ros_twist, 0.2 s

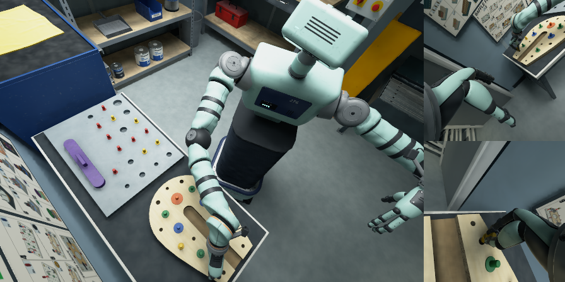R 715 -36 63, 0 0 -100, 98 21 0, 4, tips 13 29 105, 18 45 106, 4 46 106. L 459 307 322, 0 0 -100, -91 42 0, 81, tips 13 10 103, 18 -89 104, 3 -90 105. Base. Camera 743 -134 794, -54 -8 -84, -34 93 13

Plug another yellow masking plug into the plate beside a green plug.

right_twist: {linear: {x: -0.004, y: 0.000, z: -0.027}, angular: {x: 0.00, y: 0.00, z: 0.00}}
right_gripper: {position: 0.000}
right_thumb: {thumb_x: 0.000, thumb_y: 0.000, thumb_z: 0.000}
right_index: {index_x: 0.000, index_y: 0.000, index_z: 0.000}
right_middle: {middle_x: 0.000, middle_y: 0.000, middle_z: 0.000}
left_twist: {linear: {x: 0.000, y: 0.000, z: 0.000}, angular: {x: 0.00, y: 0.00, z: 0.00}}
left_gripper: {position: 0.081}
left_thumb: {thumb_x: 0.000, thumb_y: 0.000, thumb_z: 0.000}
left_index: {index_x: 0.000, index_y: 0.000, index_z: 0.000}
left_middle: {middle_x: 0.000, middle_y: 0.000, middle_z: 0.000}
cmd_vel: {linear: {x: 0.000, y: 0.000}, angular: {z: 0.00}}
